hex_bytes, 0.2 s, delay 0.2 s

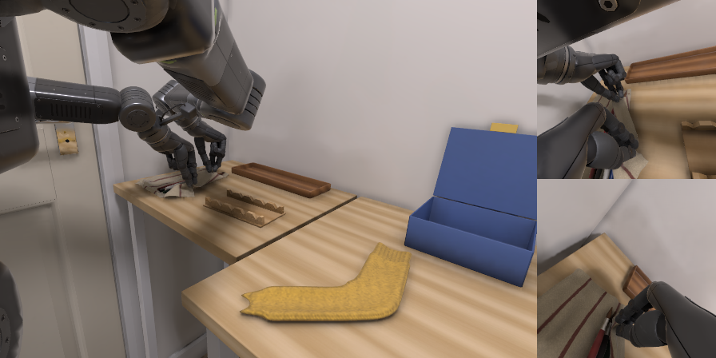R -159 235 848, 13 98 -11, 67 0 74, 0, tips 15 39 126, 24 51 126, 6 49 127, -10 42 58, -22 41 53. L -189 237 721, 24 97 0, -15 4 -99, 0, tips 14 -39 125, 24 -45 124, 5 -51 125, -9 -40 61, -21 -40 55. Base. Camera 273, 1 30 95, 100 -3 0

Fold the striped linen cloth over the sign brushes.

800800800800800800FFF8008008008008008008008008008008008008008008007E37F67D27CF7ED86BFFF8008008008008008008008008007FB7F47F57FE7F97EF800800800
